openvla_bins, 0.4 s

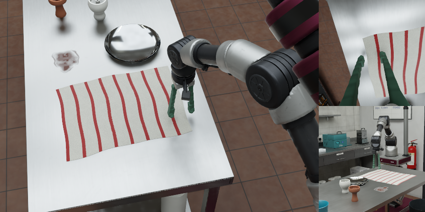R 69 14 1408, 0 62 78, -96 22 -18, 50. Camera 2044, 0 -63 -78

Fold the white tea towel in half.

125 132 130 128 128 128 132
